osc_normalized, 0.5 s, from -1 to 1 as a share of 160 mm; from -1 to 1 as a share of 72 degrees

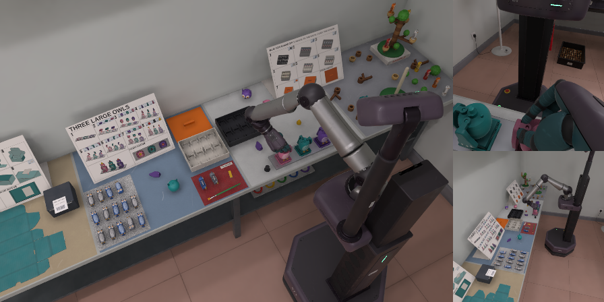R 453 90 89, -6 -53 -84, -100 5 4, 1, tips 15 36 125, 16 58 126, 7 44 66, -10 42 58, -22 41 53. Base. Camera -402 734 1526, 54 -21 -81, -43 -90 -5

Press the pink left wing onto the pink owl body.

[0.003, -0.009, 0.006, -0.022, -0.016, -0.004, 0.86, -0.002, -0.010, 0.000, -0.001, 0.021, -0.002, 0.001, -0.001, 0.024, 0.001, 0.000, 0.030, -0.003, -0.003, 0.026, 0.000, 0.000, 0.000]
